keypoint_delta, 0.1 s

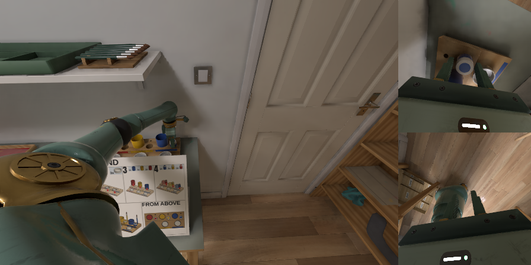R 408 486 -32, 4 100 4, 75 0 -66, 30. L -147 567 613, 0 100 0, 15 0 -99, 50. Base. Head 41 39. Camera 629, 0 63 78, 100 0 0

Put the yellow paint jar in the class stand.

R500500500 L500493500499499505500499496 B500500500
